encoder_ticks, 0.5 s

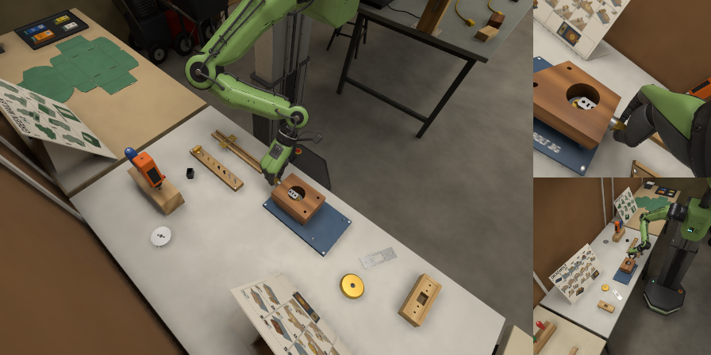R joints -38 46 127 -96 116, 222 -419 66, 2 -2 -100, 2 -100 2, 6, tips 16 32 124, 15 60 126, 6 45 63, -10 43 56. Torso joints 842. Base. Camera 513 -789 806, -36 41 -84, 74 67 1
1611,2571,3487,955,3370,6,16,32,124,15,60,126,6,45,63,-10,43,56,842,0,0,2048

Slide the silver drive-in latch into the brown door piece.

1640,2560,3477,946,3347,0,17,47,119,18,46,120,6,44,63,-10,43,56,842,0,0,2048
